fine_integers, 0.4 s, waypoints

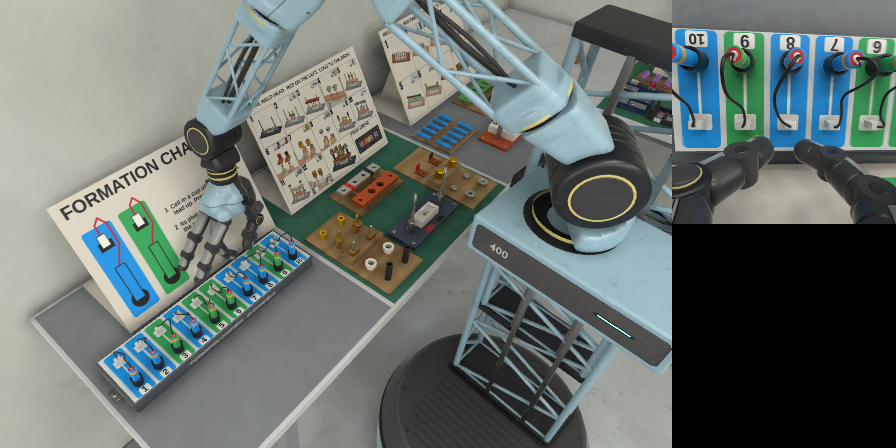R 414 -527 81, 5 16 -99, 99 10 7, 17, tips 0 -21 176, 30 124 157, 0 19 178, -30 125 157. Base. Camera 779 184 915, -48 -52 -70, -74 67 1
41418,-52696,8094,-20507,-22696,-2406,1688,0,-2116,17598,3034,12437,15700,0,1903,17847,-3034,12454,15691,0,0,0

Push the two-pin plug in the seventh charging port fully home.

45922,-51776,7682,-20522,-22710,-2421,1693,0,-2138,17610,3034,12394,15747,0,1826,17771,-3034,12463,15681,20,-3,0
